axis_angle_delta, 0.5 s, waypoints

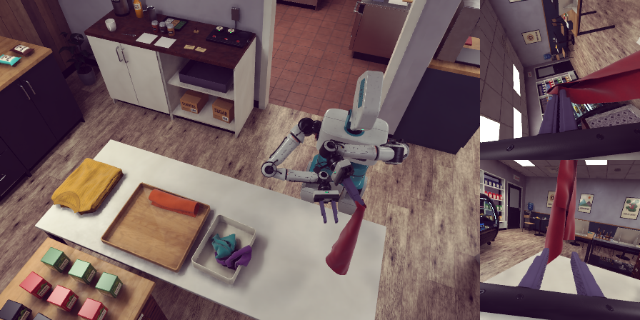R 454 12 230, 93 36 -4, 36 -93 0, 45. L 599 68 634, 74 65 -16, -18 -5 -98, 2. Base. Camera 1398 -112 1721, -59 -23 -77, -36 93 -1

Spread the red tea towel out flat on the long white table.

right position: 0.0 0.0 0.0; gripper: 4.5
left position: -0.2 -0.2 0.3; rotation: 0.81 0.55 -0.22 22.2; gripper: 0.2
base: 0.0 0.0 0.0
